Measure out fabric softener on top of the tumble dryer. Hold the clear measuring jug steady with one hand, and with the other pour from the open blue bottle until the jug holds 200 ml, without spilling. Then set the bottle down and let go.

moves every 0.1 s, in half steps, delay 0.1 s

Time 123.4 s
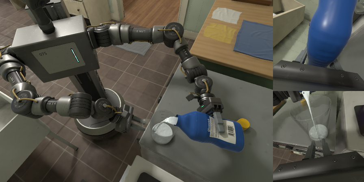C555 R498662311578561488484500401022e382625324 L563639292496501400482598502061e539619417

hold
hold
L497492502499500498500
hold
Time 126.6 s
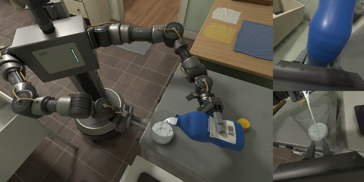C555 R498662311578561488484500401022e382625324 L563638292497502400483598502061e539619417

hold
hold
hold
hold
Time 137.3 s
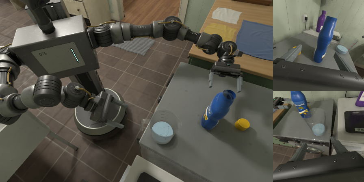C555 R478640315578561488484500401080e366614314 L592645347474521406404500527110e540624439

done
